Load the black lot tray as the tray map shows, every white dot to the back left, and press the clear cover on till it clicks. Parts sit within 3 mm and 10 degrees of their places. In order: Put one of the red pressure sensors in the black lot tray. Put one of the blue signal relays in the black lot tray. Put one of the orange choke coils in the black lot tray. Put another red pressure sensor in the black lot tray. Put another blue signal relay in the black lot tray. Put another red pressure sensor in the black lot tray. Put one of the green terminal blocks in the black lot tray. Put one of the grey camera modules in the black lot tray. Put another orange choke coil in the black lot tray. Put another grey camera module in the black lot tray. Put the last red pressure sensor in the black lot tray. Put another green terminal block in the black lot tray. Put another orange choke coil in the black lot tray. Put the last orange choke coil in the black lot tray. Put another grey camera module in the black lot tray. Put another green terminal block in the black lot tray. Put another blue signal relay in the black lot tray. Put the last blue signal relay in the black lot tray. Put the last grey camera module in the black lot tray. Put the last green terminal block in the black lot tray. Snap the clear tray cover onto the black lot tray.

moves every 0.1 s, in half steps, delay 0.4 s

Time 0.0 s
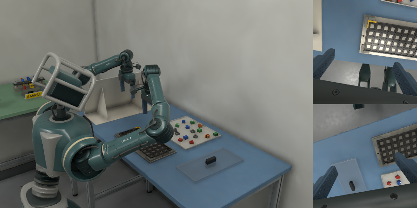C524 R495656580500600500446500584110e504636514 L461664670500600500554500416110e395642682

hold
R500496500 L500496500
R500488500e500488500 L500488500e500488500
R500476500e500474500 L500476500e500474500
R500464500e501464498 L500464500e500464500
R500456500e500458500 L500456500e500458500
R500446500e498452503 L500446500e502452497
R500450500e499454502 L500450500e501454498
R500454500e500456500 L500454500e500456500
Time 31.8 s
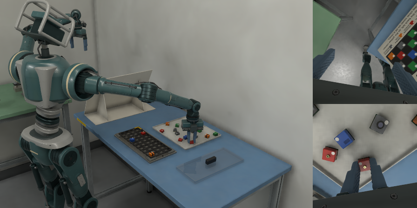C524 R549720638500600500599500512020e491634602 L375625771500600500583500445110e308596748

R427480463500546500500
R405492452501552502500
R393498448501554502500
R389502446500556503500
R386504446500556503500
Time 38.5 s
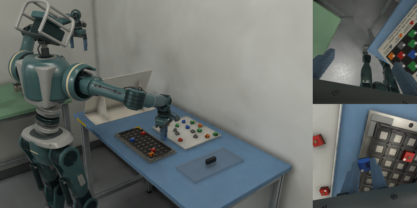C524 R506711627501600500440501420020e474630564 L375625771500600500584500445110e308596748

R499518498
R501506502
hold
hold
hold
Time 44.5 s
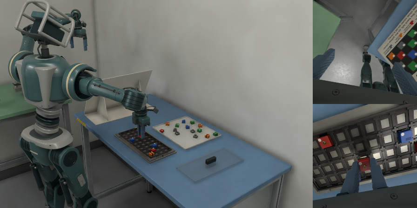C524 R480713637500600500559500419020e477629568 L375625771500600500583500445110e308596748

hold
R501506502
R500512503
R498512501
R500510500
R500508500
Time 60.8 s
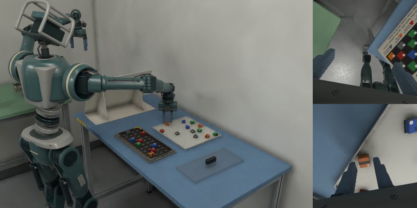C524 R518717693500600500599500487032e490634629 L375625771500600500583500445110e308596748

hold
R501496502
R501480502
R499462498500496500500
R490458490500480500500
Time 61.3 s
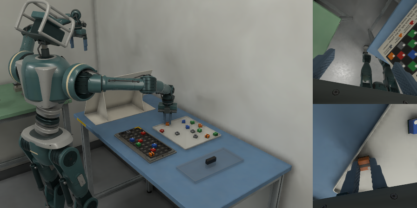C524 R518719693500600500599500487020e490635629 L375625771500600500583500445110e308596748

R477462482498458501500
R459476463498428501500
R442486445500406503500
R424494431500398503500
R414498423501394502500e498488411
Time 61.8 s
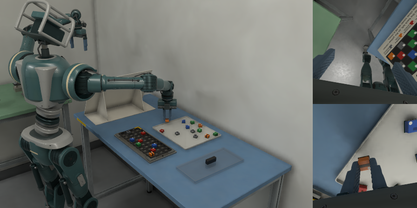C524 R516711691500600500600500502020e491630624 L375625771500600500583500445110e308596748

R411502419501394502500
R411502419498394501500
R411504419498394501500
R412504420498394501500
R418504426498396501500
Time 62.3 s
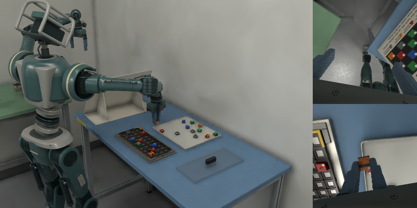C524 R497709673501600501557499582020e491627602 L375625771500600500583500445110e308596748

R431504436500400503500
R451506454500418503500
R470510472500440500500
R486518488500468500500
R495524496
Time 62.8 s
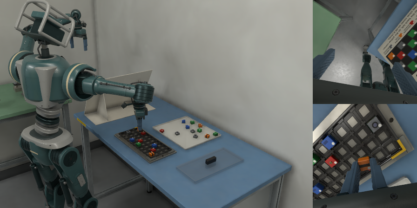C524 R475710653500600500465500594020e485629583 L375625770500600500583500445110e308596748

R500518500
R500508500
R500502500500500500500
R500500500
hold
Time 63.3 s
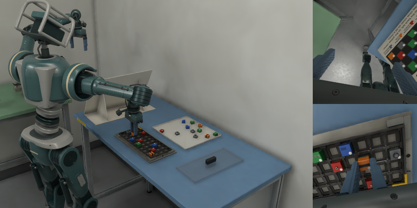C524 R471714649500600500440500580020e485630581 L375625771500600500583500445110e308596748

hold
R500506503
R501512504
R501514502
R500512500
R500508500
R500504500500500500514
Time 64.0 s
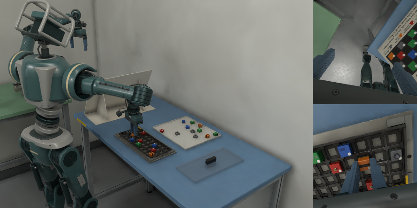C524 R471716650500600500440500580020e485630582 L375625771500600500583500445110e308596748

R500502500500500500509
hold
hold
R500496500
R500486500
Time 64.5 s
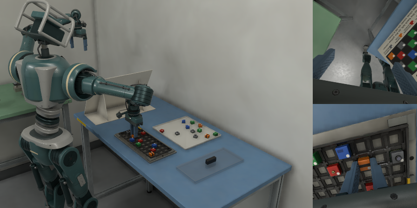C524 R471718649500600500440500580029e485630583 L375625771500600500583500445110e308596748

R503474500500502500503
R518472505
R536478509500504500500
R570488516500506500500
R601496522500506500500
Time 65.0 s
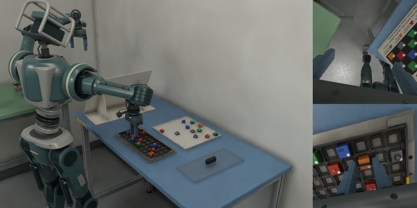C524 R471715650500600500441500580030e485630582 L375625771500600500583500445110e308596748

R620500528499506498500e513490532 Le500500500
R628502529499506498500e519488545
R633504529499508498500
R629508527499508498500
R624510527500506497500
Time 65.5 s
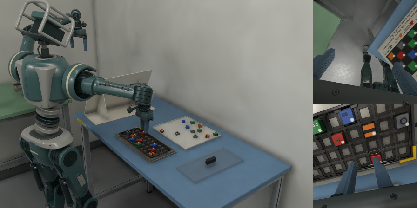C524 R492712654500600500445500583032e486629585 L375625770500600500583500445110e308596748

R612512524500506497500
R583516517500506500500
R550516511500504500500
R523512505
hold
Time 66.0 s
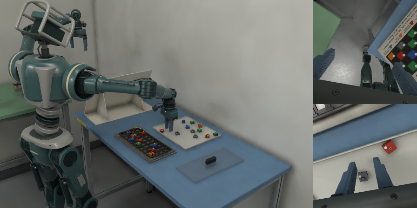C524 R525713662500600500450500587032e491629601 L375625771500600500583500445110e308596748

hold
hold
R500514500
R498526501
R498524501
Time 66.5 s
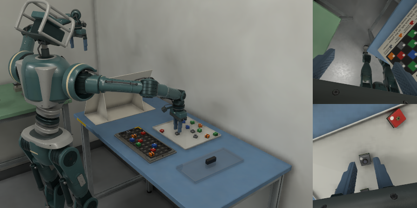C524 R532716663499600500452500587032e492631607 L375625771500600500583500445110e308596748

R500514500499500498484
R500508500
R499504498
hold
R500498500
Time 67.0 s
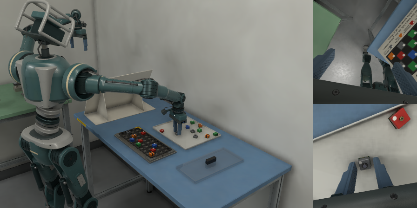C524 R532720663500600500452500588030e492632609 L375625771500600500583500445110e308596748

R500480500
R500462500500502500500
R495458493501516502500
R488466486501534502500
R477476475500562500500e497482461
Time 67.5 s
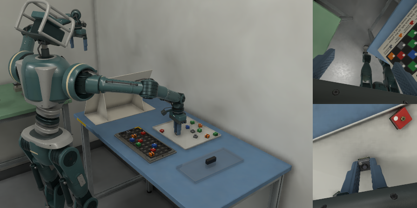C524 R531719663500600499451501587020e492632608 L375625771500600500583500445110e308596748

R465486464500588500500e492484447
R451492449500602500500e485492430
R443494437500606500500
R437498432501606502500
R436500430501606502500
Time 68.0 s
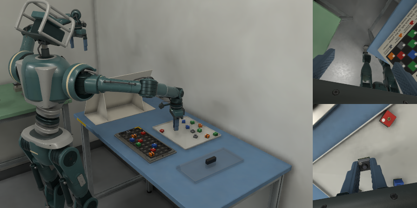C524 R527711658500600500493500600020e490628598 L375625771500600500583500445110e308596748

R436500430500606503500
R436502430498606501500
R436504430500606500500e446510423
R437502432500606500500e440512422
R436502433501606502500e436514430
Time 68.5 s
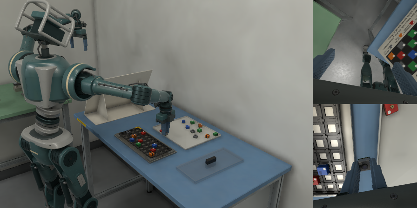C524 R511710640500600500579500561020e482629576 L375625771500600500583500445110e308596748

R439502435500606503500e435508436
R449504445500604503500e441506448
R459504456498598501500e451506461
R472504471498576501500e464508474
R485508482500550500500
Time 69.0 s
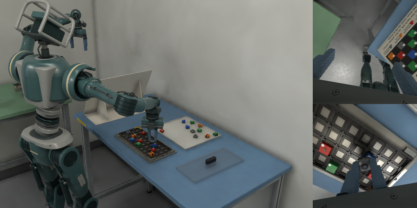C524 R494711621500600501595500468020e466631556 L375625770500600500583500445110e308596748

R493518490500526500500
R498524497
R500518500
hold
hold
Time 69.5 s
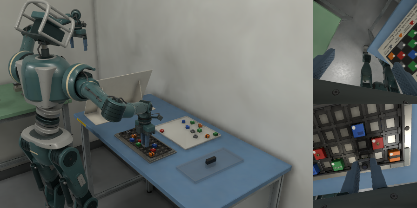C524 R487713614500600500560500420020e457633550 L375625771500600500583500445110e308596748

hold
R500506500
R500512500
R500514500
R500510500
R500506500
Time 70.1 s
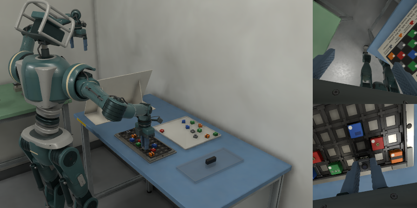C524 R487716614500600500560500420020e458632550 L375625771500600500583500445110e308596748

R500504500500500500514
R500502500500500500509
hold
hold
R498496501
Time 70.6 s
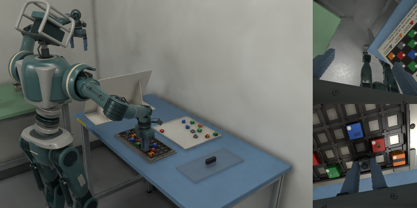C524 R487718614500600500560500420020e459632551 L375625771500600500583500445110e308596748

R500480500
R501466502500502500503
R506468515500514500500
R514480534500530500500
R528490564498546501500e559508549
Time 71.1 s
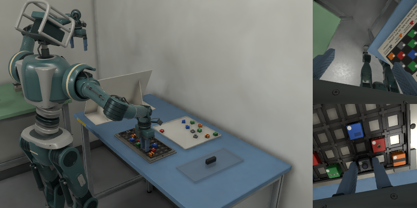C524 R487717614500600500560500420029e459632551 L375625771500600500583500445110e308596748

R537494591498556501500
R546498610500560500500
R549502617500564500500
R548504620500564500500
R547506619500564500500
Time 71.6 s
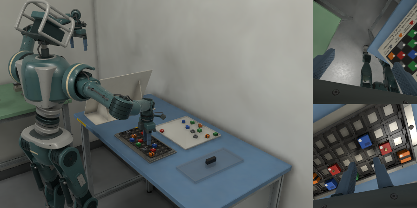C524 R492712627500600500532500405032e469632560 L375625770500600500583500445110e308596748

R545510613500562500500
R541512603502560499500
R530514577500552497500
R519514548500540497500
R509510520502520499500
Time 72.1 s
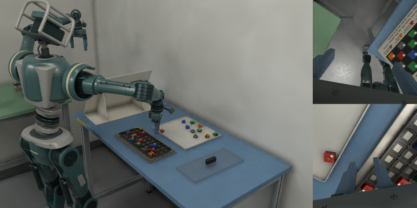C524 R505713659499600499474499403032e489626593 L375625771500600500583500445110e308596748

R503504505
R502500499500500500500
R500500500
hold
R500502500
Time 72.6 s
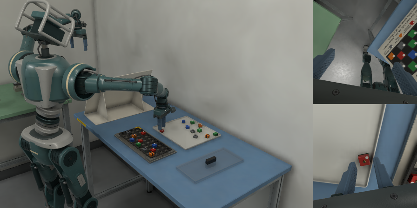C524 R509716671500600500447500415032e491627606 L375625771500600500583500445110e308596748

R500510500
R500520500
R501520502
R500514500
R500506500
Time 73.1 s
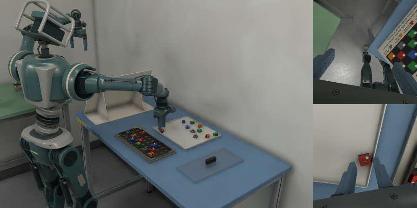C524 R509716671500600500447500415032e492628606 L375625770500600500583500445110e308596748

R500502500500500500484
hold
hold
hold
R500498500
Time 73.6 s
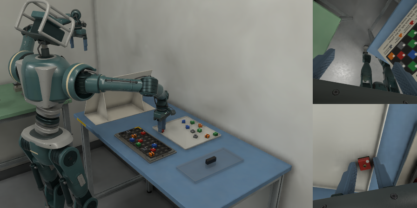C524 R509720671500600500448500415028e492629607 L375625770500600500583500445110e308596748

R500480500
R500462500500496500500
R493458497500480500500
R483464493500460500500
R466476487500432500500
R453486482500406500500
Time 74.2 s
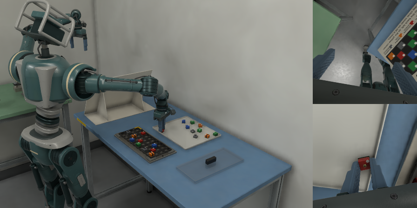C524 R510717671500600500448500415020e491627606 L375625771500600500583500445110e308596748

R437492473500394500500
R425496470501392502500
R419500469500392503500
R421502468498392501500e494500470
R420502466500390500500e492498471
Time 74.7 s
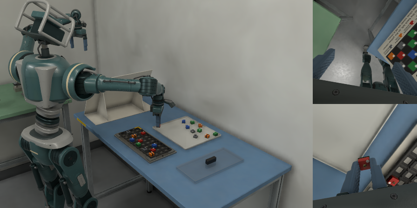C524 R501710667501600500504500400020e490626597 L375625771500600500583500445110e308596748

R419502469501390502500
R421504468501392502500
R424502468501392502500
R430502471500392500500
R442504477500396500500
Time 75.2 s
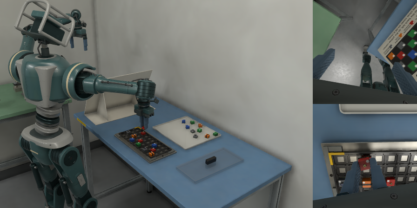C524 R480710659501600500587500451020e488627589 L375625771500600500583500445110e308596749

R460506484501418502500
R476508490501446502500
R489516495500472500500
R497524500
R500518500
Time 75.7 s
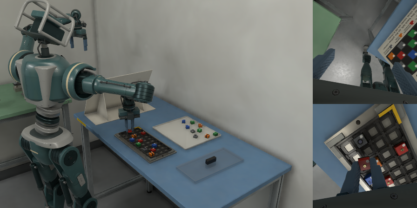C524 R462711652500600500590499545020e487628586 L375625771500600500583500445110e308596749

hold
hold
R500500500
hold
hold
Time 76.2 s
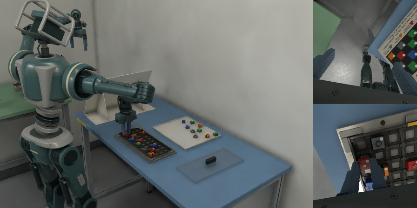C524 R460715651500600500580500560020e487629588 L375625771500600500583500445110e308596748

R500506500
R501510502
R501512502
R500510500
R500508500e500508500
R500504500500500500514
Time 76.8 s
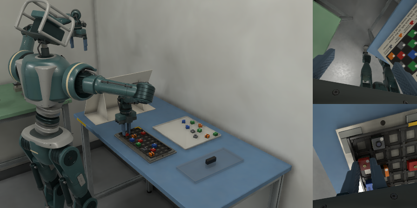C524 R460716651500600500580500560020e487630588 L375625770500600500583500445110e308596748

R500500500500500500509
hold
hold
R500498500
R500484500
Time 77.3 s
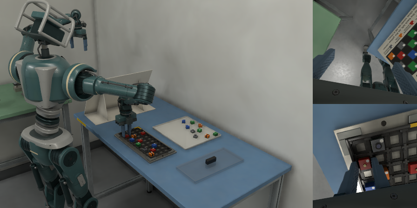C524 R460718651500600500580500560029e488631589 L375625771500600500584500445110e308596748

R500468500500500500503
R500458500
R500458500
R500474500
R500492500
hold
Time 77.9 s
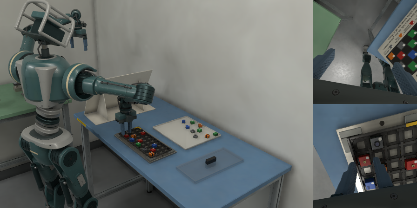C524 R460712651500600500580500560032e487630586 L375625771500600500583500445110e308596748

hold
hold
B498497503
B496493509
B493487516
B490482523
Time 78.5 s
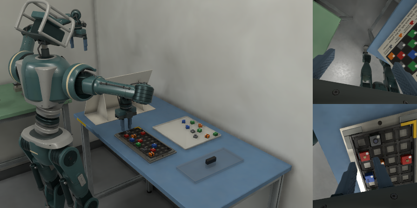C524 R460708651500600500580500560032e486629585 L375625771500600500583500445110e308596748

B487478528
B485474533
B483470538
B481467542
B480465545
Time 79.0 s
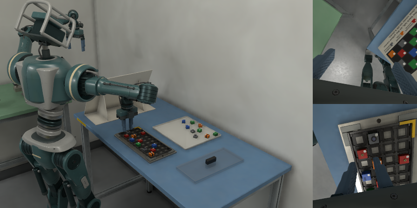C524 R463708650500600500576500565032e493629585 L370625764500600500587500451110e305596737

B480463547
B480462548
B479461548
B479462548
B480464546
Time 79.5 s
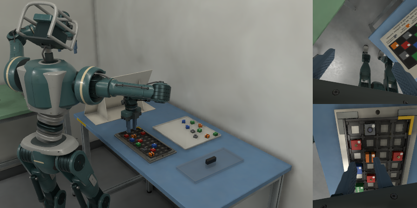C524 R469708648500600500565500576032e509629589 L359625745500600500594500465110e299596709

B481466543
B483469539
B484472535
B486476531
B489481525
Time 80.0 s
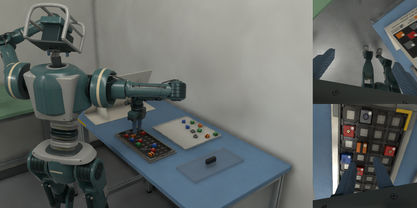C524 R477708647500600500551500586032e526629596 L351625724500600500598500482110e299596678

B492486519
B495491512
B497495506
hold
hold
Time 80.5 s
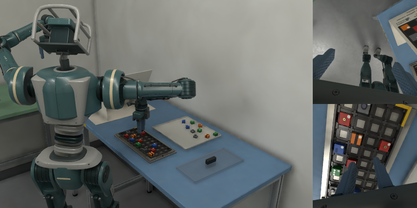C524 R481708647500600500541500591032e536629602 L349625710500600500600500492110e301596659

hold
R510500501500502500500
R524500504500506500500
R545500506500510500500
R563502508500514500500
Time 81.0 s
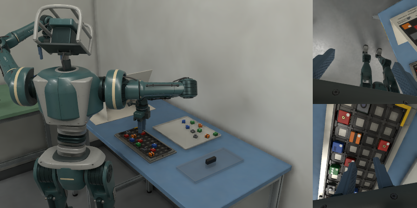C524 R482708647500600500540500592032e537629602 L348625709500600500600500493110e301596657

R590502513500516500500
R610502515500516500500
R626502518500516498500
R632504517500518498500
R634502519500518498500
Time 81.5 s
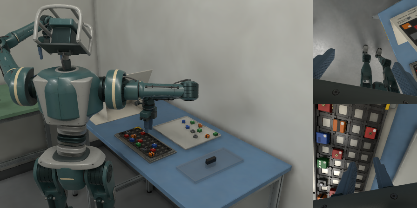C524 R496709649500600500549500587032e538629591 L348625709500600500600500493110e301596657

R634502519500518498500
R636502517500516498500
R636502517500516498500
R634502519500518498500
R634502519500518498500
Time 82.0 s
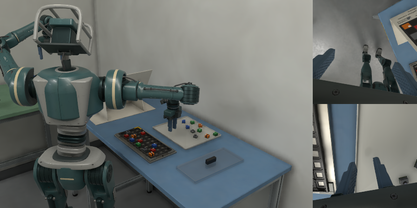C524 R531709654500600500563500578032e537629583 L348625709500600500600500493110e301596657

R628502518500516498500
R620502514500516498500e499500570
R600502514500516498500e495500571
R580500512500516498500e491504569
R553500509500512498500
